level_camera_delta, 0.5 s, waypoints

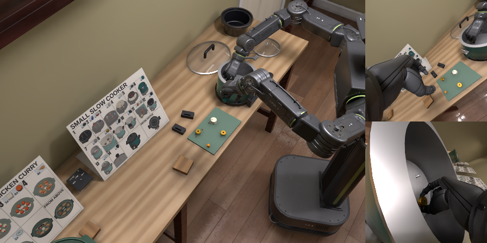R 225 1332 1261, -25 96 9, -37 -1 -93, 8, tips 4 24 105, 22 51 105, 6 37 58, -8 35 52, -18 34 46. L 184 1080 928, 1 100 1, 76 0 -65, 20, tips 13 -17 104, 13 -62 105, 6 -37 62, -9 -34 55, -19 -34 49. Base. Camera 1399, 0 80 60, 100 0 0

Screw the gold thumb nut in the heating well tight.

R501499500500501499509t504493500i496508500m500500499r500500499l500500499 L500500499499501500501t501501500i501500500m500500500l500500500 B499500500
